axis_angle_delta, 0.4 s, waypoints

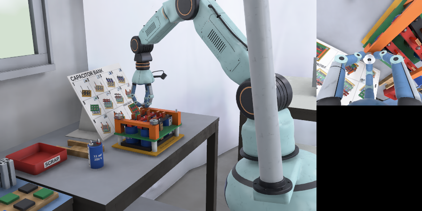R 514 -211 132, 0 0 -100, -18 98 0, 23, tips 0 -19 146, 16 11 146, -17 10 146. Base. Camera -218 948 493, 48 -84 -26, -87 -49 -2

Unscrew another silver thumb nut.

position: -0.1 0.1 0.0; rotation: 0.01 -0.01 1.00 43.0; gripper: 2.8; thumb: 0.0 -0.4 0.0; index: 0.3 0.2 0.0; middle: -0.3 0.2 0.0
base: 0.0 0.0 0.0
